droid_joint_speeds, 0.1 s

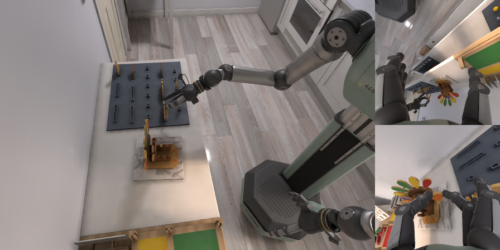R joints -5 19 35 97 -35 -25 158, 598 -544 164, 91 -13 -39, -37 -69 -62, 18, tips 0 -19 145, 23 78 145, 0 17 146, -23 81 144. L joints 94 43 -110 112 -48 0 -9, 504 84 184, 10 -41 -91, 97 24 0, 126, tips 0 76 145, 23 -74 147, 0 -74 147, -23 -74 147. Torso joints 830. Base. Camera 909 57 954, -34 -48 -81, -85 53 4

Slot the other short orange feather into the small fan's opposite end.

[0.27, -0.23, -0.20, -0.10, 0.13, -0.04, 0.06, 0.98, 0.000, 0.000, 0.000, 0.000, 0.000, 0.000, 0.000, 0.000, 0.000, 0.000, 0.000, 0.000, 0.00, 0.00, 0.00, 0.00, 0.00, 0.00, 0.01, 0.00, 0.000, 0.000, 0.000, 0.000, 0.000, 0.000, 0.000, 0.000, 0.000, 0.000, 0.000, 0.000, 0.000, 0.000, 0.000, 0.00]
